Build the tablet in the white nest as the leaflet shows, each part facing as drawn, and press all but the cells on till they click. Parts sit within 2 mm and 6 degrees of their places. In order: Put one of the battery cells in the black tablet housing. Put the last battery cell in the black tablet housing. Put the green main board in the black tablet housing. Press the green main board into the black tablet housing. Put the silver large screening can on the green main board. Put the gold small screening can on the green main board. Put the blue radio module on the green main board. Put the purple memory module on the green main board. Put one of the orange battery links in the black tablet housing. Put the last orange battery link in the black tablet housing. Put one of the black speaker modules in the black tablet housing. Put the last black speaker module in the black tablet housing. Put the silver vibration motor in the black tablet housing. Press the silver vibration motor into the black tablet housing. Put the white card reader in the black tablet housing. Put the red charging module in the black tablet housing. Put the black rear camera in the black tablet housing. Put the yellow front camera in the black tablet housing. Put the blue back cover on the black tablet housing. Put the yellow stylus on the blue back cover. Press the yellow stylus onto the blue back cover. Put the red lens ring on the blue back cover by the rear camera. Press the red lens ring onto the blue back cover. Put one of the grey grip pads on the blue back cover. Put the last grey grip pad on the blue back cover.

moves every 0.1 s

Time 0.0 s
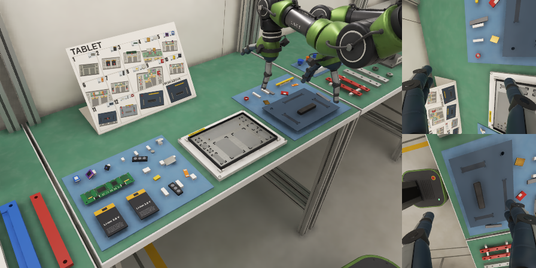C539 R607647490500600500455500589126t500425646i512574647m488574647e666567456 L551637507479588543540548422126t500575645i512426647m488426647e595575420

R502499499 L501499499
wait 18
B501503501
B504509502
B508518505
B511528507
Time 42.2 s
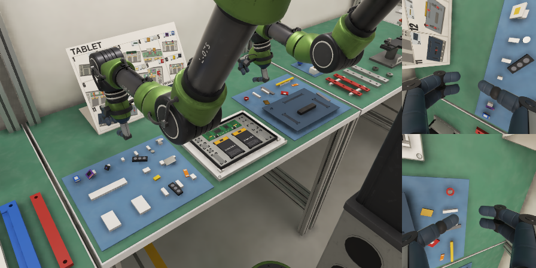C539 R549658526477593530430463561032t500475629i512524630m488524630e590591444 L435659445473592529560540431027t500523629i512478631m488478631e495591374

R469504455494463498500 L489503481496479496500t500497499i500503499m500503499
R467504454494461497500 L489504482496478495500t500499500i500501500m500501500
R466504455494461496500 L488505483497478495500t500497499i500502499m500502499
R466505455494461495500 L487505483497478495500t500500501i500500501m500500501
R466506455495461495500 L488505482497478494500
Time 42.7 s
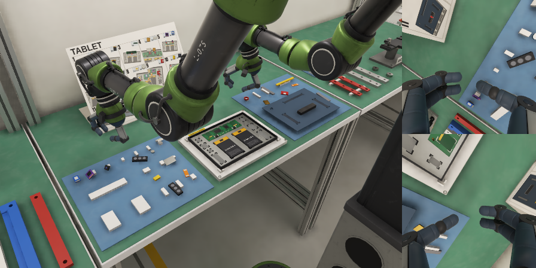C539 R535660506472596506406471516033t500475629i512524630m488524630e587593438 L430661437472595515582532452022t500520628i512481630m488480630e490590375

R466505454496462495500 L487505482498478494500
R466505454496461495500 L488505481498477494500
R466504454497461494500 L488505481498477494500
R466504454498461493500 L488504481499478494500
R466505454499462493500 L487504482499478494500
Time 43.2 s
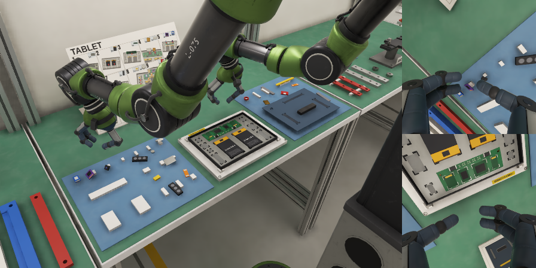C539 R520663486483598487410479462033t500475629i512524630m488524630e580592433 L425664429478597504596523481024t500521629i512480631m488480631e484587375

R466505454499462493500 L488505482500478494500
R465505454500461494500 L488504482500478494500
R465504454501461494500 L488504482500478494500
R466504453502461494500 L488504481501478494500
R466504453503462494500 L488504481501477494500
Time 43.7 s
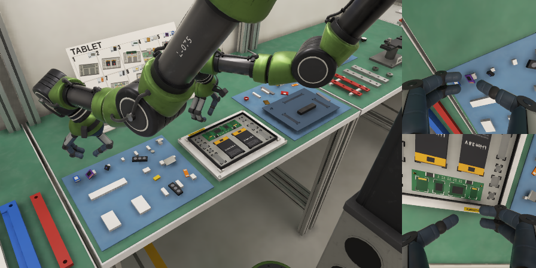C539 R505665467503599484444488418033t500475629i512524630m488524630e571590426 L419666422487599497598513513024t500521629i512480631m488480631e478585373

R467505453503462494500 L488504482502477494500
R467505453504461495500 L488505482502478494500
R466505453504461495500 L488505482503478495500
R467505452505461496500 L489505483503479495500
R467504452505462497500 L490504484503481496500
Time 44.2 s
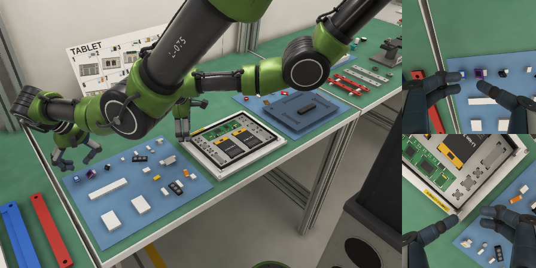C539 R490668447518598496497496400033t500475629i512524630m488524630e562587418 L413669414496600498589504545024t500521629i512480631m488480631e472583369

R470505455506464498500 L493505487502485497500
R473505460505467499500 L495506489501489498500
R479507467504473499500 L498507494501493499500
R485508476503480500500 L500507497
R492510486502488500500 L501505500
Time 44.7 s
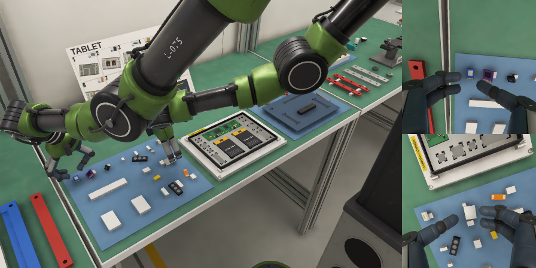C539 R479670431520597512542503409033t500475629i512524630m488524630e556584409 L411672410500600500581500559024t500521629i512480631m488480631e469582367

R498510494
hold
hold
R502500500 L502499499
hold
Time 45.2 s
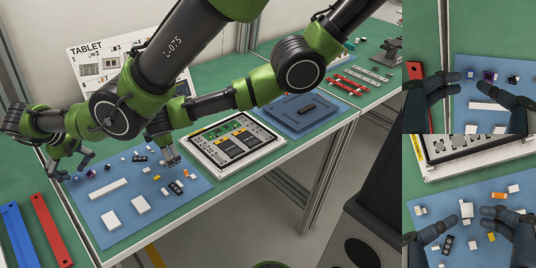C539 R478673430519597514546503411033t500475629i512524630m488524630e554583408 L411673410500600500581500559024t500521629i512480631m488480631e469582367

hold
hold
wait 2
R502498500 L502498501
hold
hold
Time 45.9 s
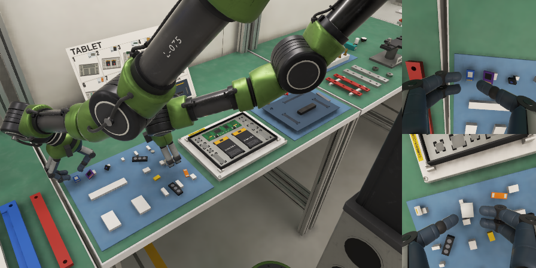C539 R478673430519597513546503411033t500475629i512524630m488524630e555583408 L411673410500600500581500559024t500521629i512480631m488480631e469582367

hold
hold
R503505501500500501500t500501500
R505511502t500503499i500498500m500498500
R505514503t500501500i500499500m500499500
R504513502t500502499i500498499m500498499
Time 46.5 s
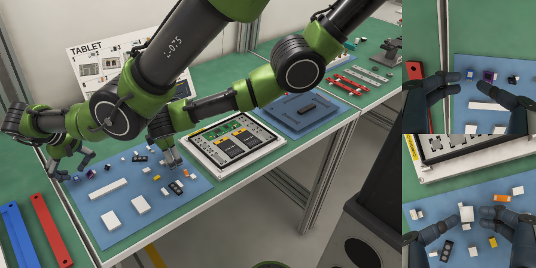C539 R479677431518597513546504411030t500476629i512523630m488523630e554582409 L411673410500600500581500559024t500521629i512480631m488480631e469582367

R503510502t500502500i500497500m500497500
R502506501t500501500i500499500m500499500
R502503500t500502501i500498501m500498501
Rt500504501i500496501m500496501
R503499500i500495500m500495500
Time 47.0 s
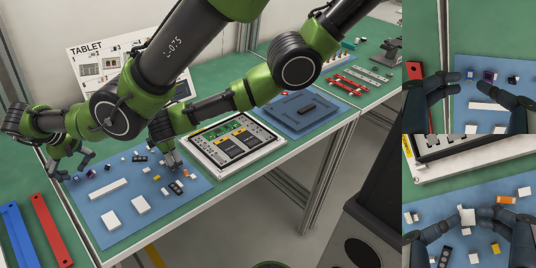C539 R479679431518597513546504411023t500480630i512520631m488520631e552581409 L411673410500600500581500559024t500521629i512480631m488480631e469582367

Rt500505500i500495500m500495500
Rt500505500i500495500m500495500
Rt500501500i500495500m500498500
R502500500t500501499i500499499m500499499
Rt500502498i500498498m500498498
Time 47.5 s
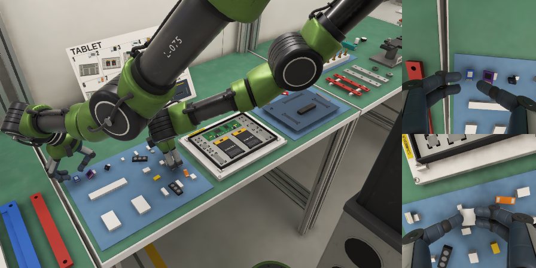C539 R480679431518597514546504411017t500483629i512516631m488517631e552581409 L411673410500600500581500559024t500521629i512480631m488480631e469582367

Rt500503498
Ri500497499m500497499
R501497500t500503499
R501493500
R505486504499499501500
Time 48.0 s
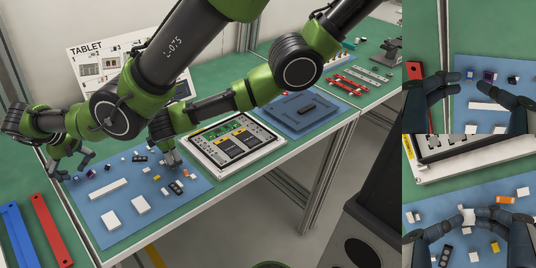C539 R480678431518597513546504411016t500483629i512516631m488516631e553581409 L411673410500600500581500559024t500521629i512480631m488480631e469582367

R514477511498498502500
R526474521497497503500
R539478531497496505500
R547486538496495506500
R550494542495494506500
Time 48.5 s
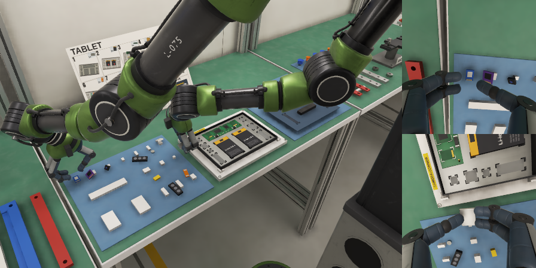C539 R492670442511599509550502414016t500483629i512516631m488516631e576594412 L411673410500600500581500559024t500521629i512480631m488480631e469582367

R550497543495494506500
R550499543495494506500
R549500541495495506500
R546501539496495506500
R540502533497496505500
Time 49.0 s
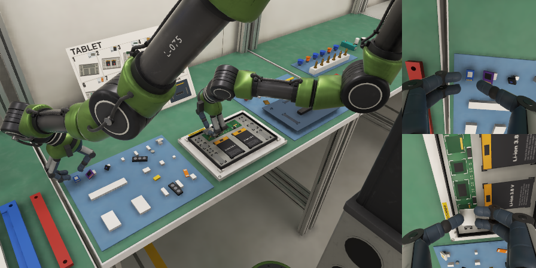C539 R512670460502600502557500418016t500483629i512516631m488516631e599599413 L411673410500600500581500559024t500521629i512480631m488480631e469581367

R532505526498497504500
R521508518498498502500
R512511510
R505510504
R502507500
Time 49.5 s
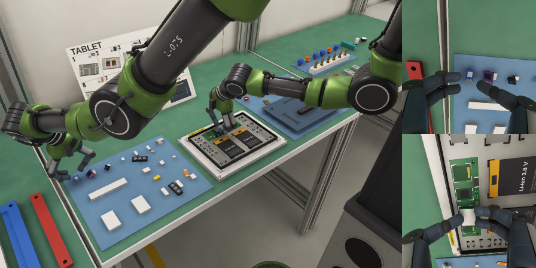C539 R519674466500600499559499419016t500483629i512516631m488516631e604599412 L411673410500600500581500559024t500521629i512480631m488480631e469581367

hold
hold
hold
hold
R500500501500499501500
R499502501501498501500
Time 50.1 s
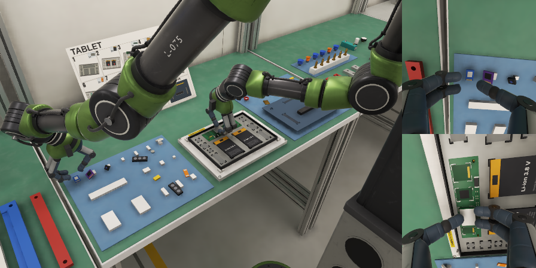C539 R519675466500600500560500420016t500483629i512516631m488516631e604599412 L411673410500600500581500559024t500521629i512480631m488480631e469581367

R499504501
R500505500
R500506500
R501505500
hold
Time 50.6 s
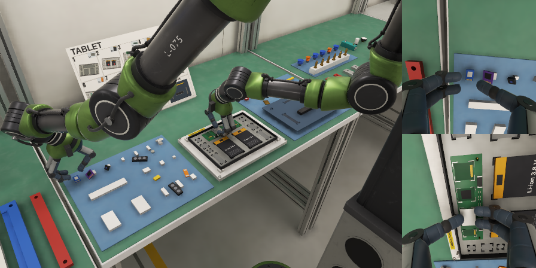C539 R518676466499600501561501421016t500484628i512517631m488517631e604599412 L411673410500600500581500559024t500521629i512480631m488480631e469581367

R501499500
hold
hold
hold
hold
hold
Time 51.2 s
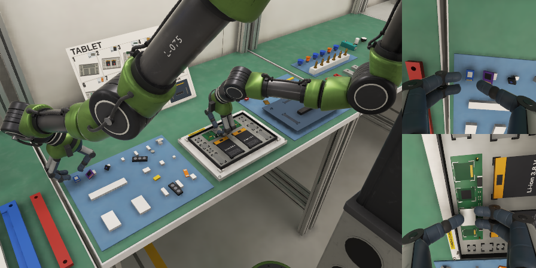C539 R518676466499600501561501421016t500483629i512517631m488517631e604599412 L411673410500600500581500559024t500521629i512480631m488480631e469581367

R501499499t500502499i500498499m500498499
R501497499t500501500i500499500m500499500
R501492499t500499500i500501500m500501500
R502487500500501500500t500498500i500503500m500503500
R508485506500507500500
R515485513500515500500t500496501i500504500m500504500
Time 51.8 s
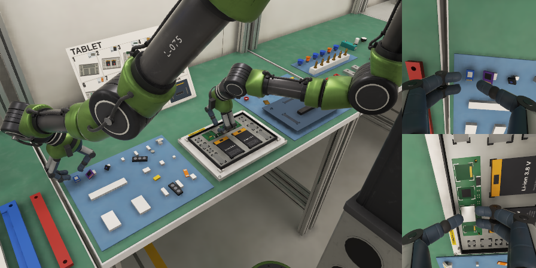C539 R519673466499600501559501419019t500482629i512518631m488518631e604599412 L411673410500600500581500559024t500521629i512480631m488480631e469581367

R523488521499524500500t500495501i500504500m500504500
R529492527500531500500
R533496531500536500500
R535498533500538499500
R535498533500539499500
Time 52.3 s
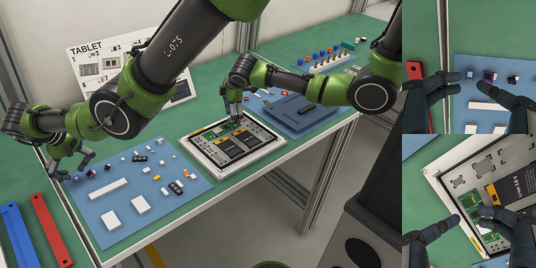C539 R530670477499600500519500402028t500477630i512522631m488522631e605599412 L411673410500600500581500559024t500521629i512480631m488480631e469581367

R535499533500539499500
R534499533501539499500
R535500533500538499500
R535500533500538499500
R535500534500538499500
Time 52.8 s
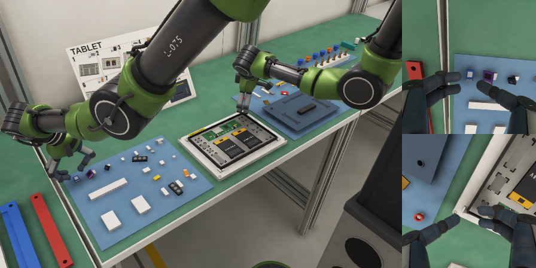C539 R545670492499600499462499407028t500477630i512522631m488522631e600599417 L411673410500600500581500559024t500521629i512480631m488480631e469581367

R535499533500539499500
R535499533501538499500
R535499533500538499500
R534500532500538499500
R532500531500536500500
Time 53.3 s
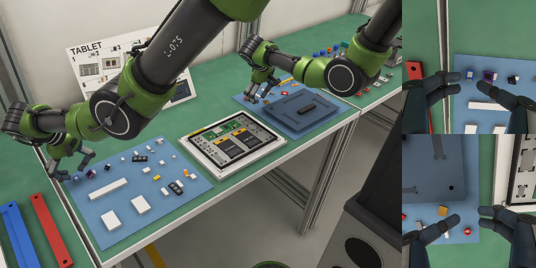C539 R559670506500600499418499443028t500477630i512522631m488522631e595597428 L411673410500600500581500559024t500521629i512480631m488480631e469582367

R530501528500532500500
R525504522500526499500
R519507516500520499500
R511510509500512499500
R506512504
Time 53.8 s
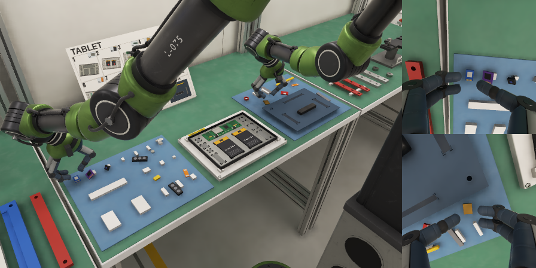C539 R569672515500600499403500477028t500477630i512522631m488522631e592594438 L411673410500600500581500559024t500521629i512480631m488480631e469582367

R502509501
hold
hold
hold
R499503500501498501500t500504500i500496500m500496500
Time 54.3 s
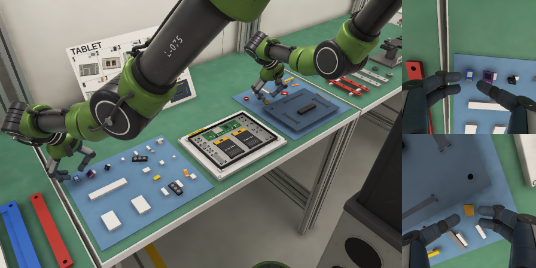C539 R569674516500600499402500478028t500477630i512522631m488522631e592593440 L411673410500600500581500559024t500521629i512480631m488480631e469582367

R498506500501497501500t500502499i500498499m500498499
R498510500t500503500i500496500m500497500
R499511500t500502499i500498499m500498499
R500510500t500504498i500497499m500497499
R501509499t500501500i500499500m500499500
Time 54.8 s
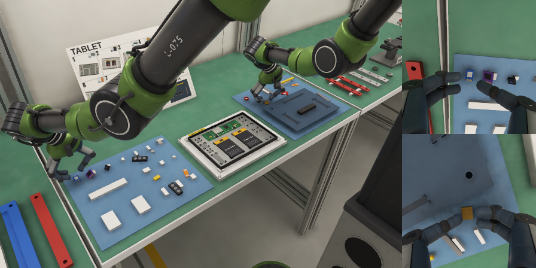C539 R568679516500600500403500475019t500482628i512518630m488518630e591593440 L411673410500600500581500559024t500521629i512480631m488480631e469582367

R501507499
R501505499t500502502i500497501m500497501
R501503499t500504500i500495500m500495500
Rt500505500m500495500
R501500500t500505500i500495500m500495500
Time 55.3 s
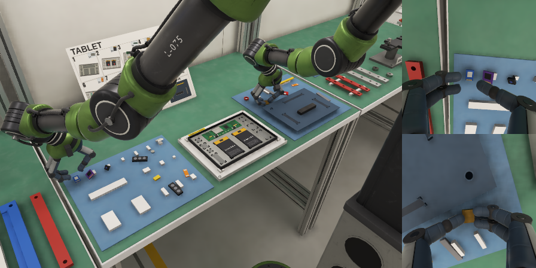C539 R568681516500600500403500475012t500485629i512514631m488514631e591592441 L411673410500600500581500559024t500521629i512480631m488480631e469582367

Rt500501500i500499500m500499500
Rt500501499i500499499m500499499
Rt500502498i500498498m500498498
Rt500503498i500497498m500497498
Rm500497499
R501497499
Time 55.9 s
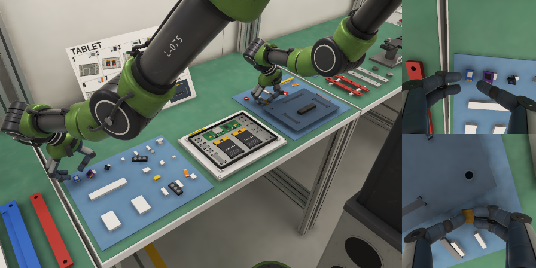C539 R568681516500600500403500475010t500486628i512514630m488514630e591592441 L411673410500600500581500559024t500521629i512480631m488480631e469582367

R501493499
R497484495500498500500
R489473487500496500500
R479469476500494500500
R469475465500492500500
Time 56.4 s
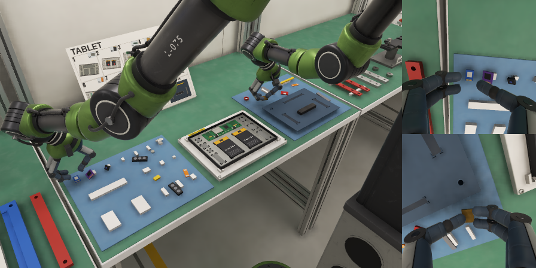C539 R563672511500600500404500471010t500486629i512514630m488514631e592594436 L411673410500600500581500559024t500521629i512480631m488480631e469582367

R462485458500490500500
R458493454500489500500
R457497454500489500500
R458499454499489500500
R458500454499489501500
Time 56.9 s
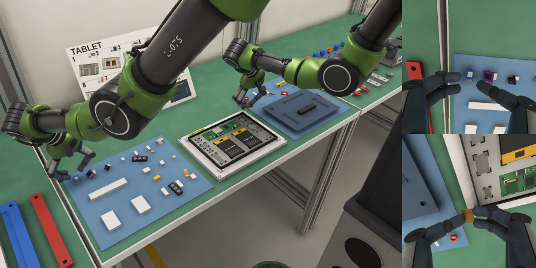C539 R545669492500600501410501456010t500486629i512514630m488514631e592596426 L411673410500600500581500559024t500521629i512480631m488480631e469582367

R458500454499489501500
R459500456499489501500
R462501459500490500500
R468503465500491500500
R475506472500493500500
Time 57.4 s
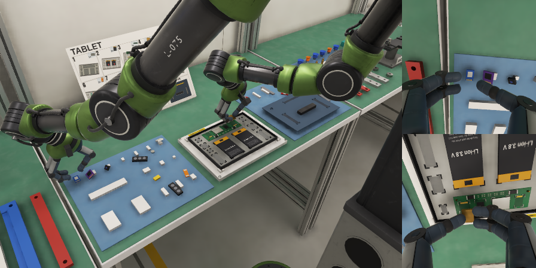C539 R529670475501600501418501443010t500486629i512514630m488514631e588596422 L411673410500600500581500559024t500521629i512480631m488480631e469582367

R484509481499495501500
R492512490
R498511496
R501507499
hold
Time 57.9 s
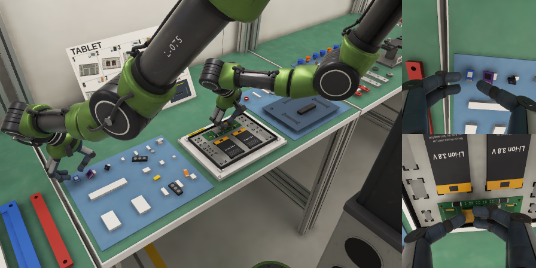C539 R525674471500600500420500440010t500486629i512514630m488514631e586596422 L411673410500600500581500559024t500521629i512480631m488480631e469582367

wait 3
R501501500
R500503501
R500504501
R501505500
R502506500
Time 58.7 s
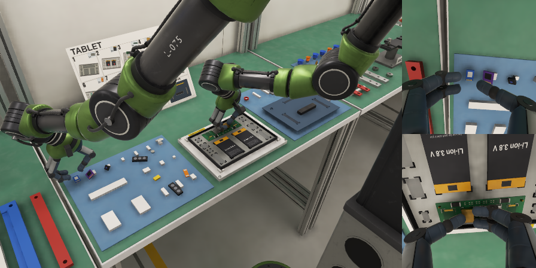C539 R525676471500600500420500440010t500486629i512514630m488514631e585596422 L411673410500600500581500559024t500521629i512480631m488480631e469582367

R502506499
hold
R501499500
hold
hold
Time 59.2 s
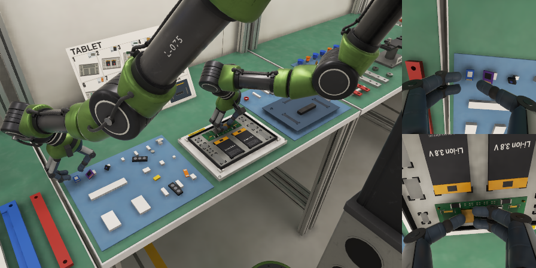C539 R525676471500600500420500440010t500486628i512514630m488514630e585596422 L411673410500600500581500559024t500521629i512480631m488480631e469581367

hold
hold
hold
Ri500498500m500498499 L501504499t500496500i500504500m500504500
R501497500t500501500i500499500m500499500 L501510498t500498499i500502499m500502499
R501492499t500499500i500501500m500501500 L501513498t500497500i500503500m500503500
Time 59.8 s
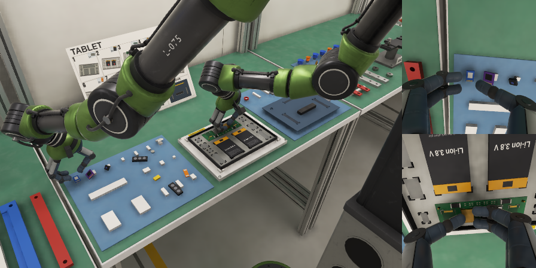C539 R525676471500600500420500440010t500486629i512514631m488513631e585596422 L411674410500600500581500559019t500519629i512482631m488482631e468581368

R501487501500501500500t500498500i500502500m500502500 L502513499t500498499i500502499m500501499
R500484506500507500500m500503500 L501509500t500497499i500503499m500503499
R498485515500515500500t500496500i500504500m500504500 L502506500t500499500i500501500m500501500
R500487523500524500500 Lt500498499i500502499m500502499
R503491529500531499500t500497501 Lt500496501i500504501m500504501
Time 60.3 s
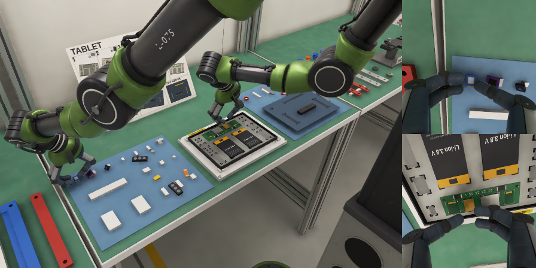C539 R524671475500600500412500453017t500482629i512517631m488517631e582594425 L411679410500600500581500559015t500516629i512484630m488484630e464577369

R506495533500536500500
R507497534500537500500 L502499499t500496501i500504501m500504501
R508498530500532500500 Lt500501500i500501500m500505500
R507498523500524500500 Lt500499499i500501499m500501499
R505499514500515500500 Lt500497498i500503498m500502498
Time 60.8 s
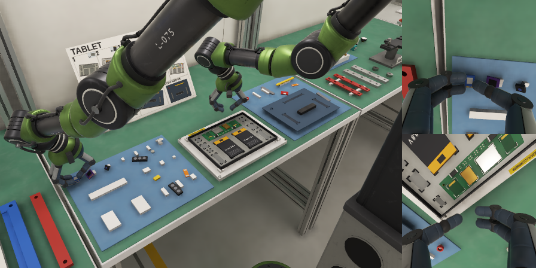C539 R526669488500600500400500499020t500481630i512518631m488518631e574589436 L411679410500600500581500559009t500514629i512487631m488488631e464577369

Lt500496498
hold
hold
hold
R501493500 L502495499
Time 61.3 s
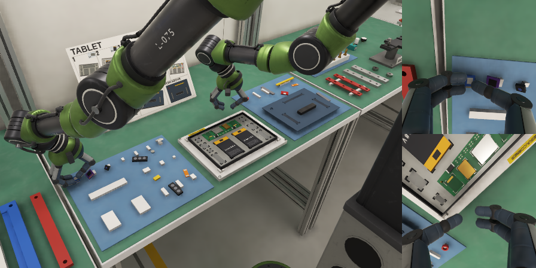C539 R527669490500600500400500506020t500481630i512518631m488518631e574588438 L411679410500600500581500559007t500512628i512488630m488488630e464577369

R501489501 L504490500
R501489508500506501500 L512481505
R502494515501514501500 L524474511
R505498524501523503500 L540476519
R509500530502530503500 L552483525
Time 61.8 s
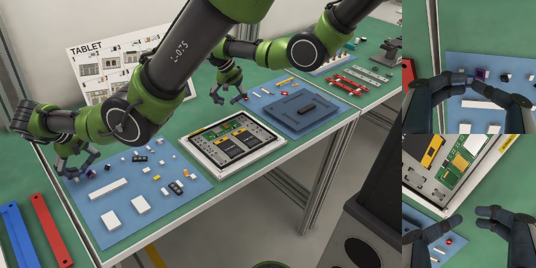C539 R527667494499600501402499519020t500481630i512518631m488518631e573587441 L417672413500600500581500559007t500512628i512488630m488488630e476586366

R512500534500536501500 L559491529
R514500535498539498500 L561496529
R517500533497539498500 L561498529
R521499530498538499500 L560499529
R525499526499538499500 L560499529
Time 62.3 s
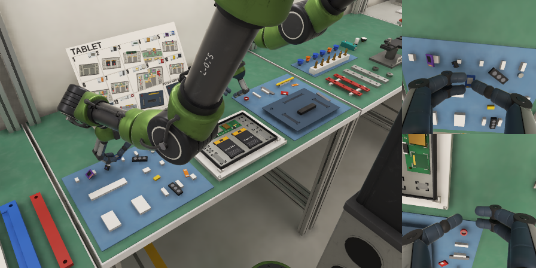C539 R533667509500600500426500568020t500481630i512518631m488518631e569576459 L442670426500600499581501559007t500512628i512488630m488488630e495594363

R528499522500538500500 L561499529
R531499519500538500500 L561500528
R532500516500538500500 L561500528
R533500513500537500500 L560500528
R533500510500537500500 L559499529
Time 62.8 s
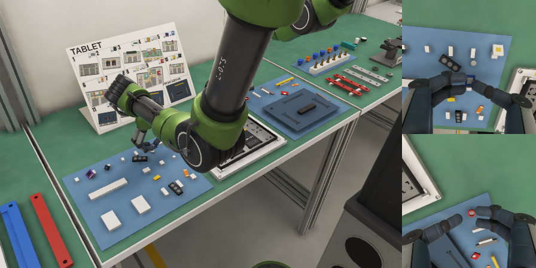C539 R545668518501600500474501597020t500481630i512518631m488518631e578575466 L468670438499600499581501559007t500512628i512488630m488488630e506597361

R534499507500537500500 L559499529
R534500504500538500500 L559499529
R534500502500538500500 L559499528
R533500502501538500500 L559500528
R532500501501537500500 L556500526
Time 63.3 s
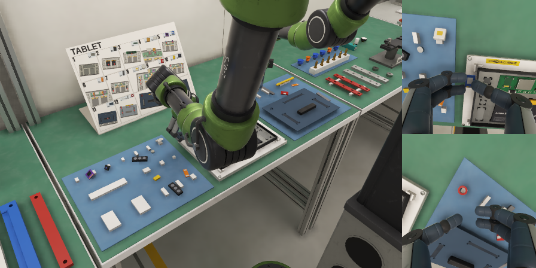C539 R560668520501600499530500595020t500481630i512518631m488518631e591583460 L493670451499600499581501559007t500512628i512488630m488488630e512597362

R530500502501537500500 L550501524
R528500506500538500500 L540504519
R526500512500538500500 L530507514
R525500516500538500500 L518511508
R524500516501537500500 L508512503
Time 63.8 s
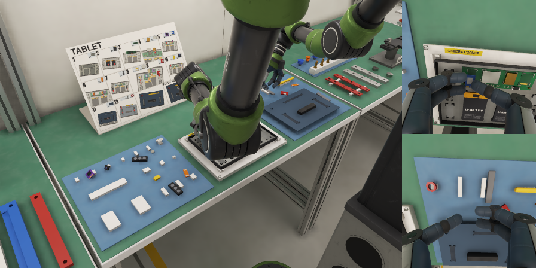C539 R572668524501600499576500565020t500481630i512518631m488518631e600588454 L510672459500600499581501559007t500512628i512488630m488488630e514597367

R524500516501537500500 L502509500
R524499517501538500500
R525499517501538500500
R525500517501538500500
R525500517501537500500
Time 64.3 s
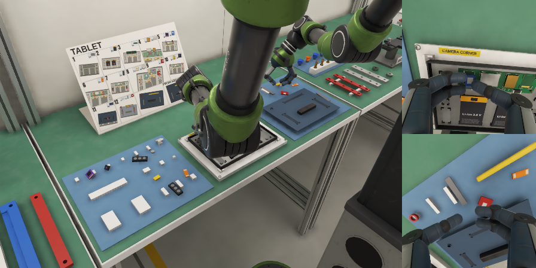C539 R582669532500600499599500514020t500481630i512518631m488518631e605590452 L510674460500600500581500559007t500512628i512488630m488488630e514596368

R524500518501537500500
R524500517501538500500
R524500517501538500500
R524499517501538499500
R524499517501537499500
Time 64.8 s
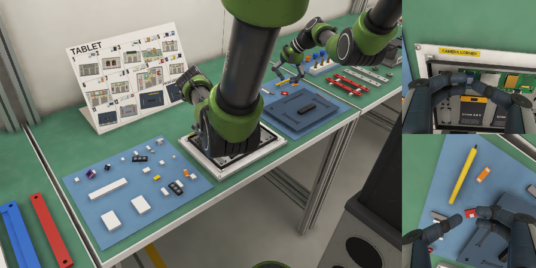C539 R593669540500600499591500459020t500481630i512518631m488518631e608591450 L510675460500600500581500559007t500512628i512488630m488488630e514596367

R524499517501537499500
R524500517501537500500
R522501516501535500500
R520502515501532500500
R517504512501526499500
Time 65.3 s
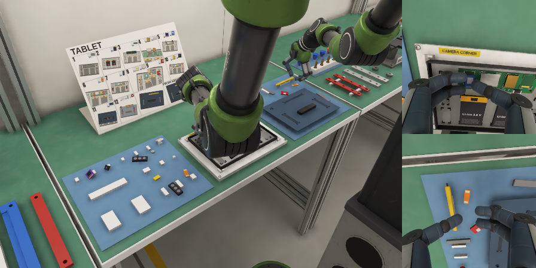C539 R603670548500600499558500418020t500481630i512518631m488518631e610590450 L510674460500600500581500559007t500512628i512488630m488488630e514596367

R513507508501520499500
R507511504500512499500
R503512501
R501509499
hold
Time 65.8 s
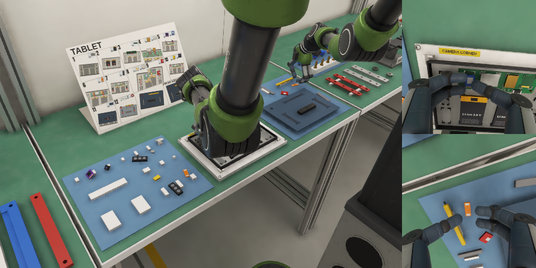C539 R606674550500600499542499409020t500481630i512518631m488518631e610589453 L510674460500600500581500559007t500512628i512488630m488488630e514596367

hold
hold
hold
hold
R498499498 L499499498
L499500498
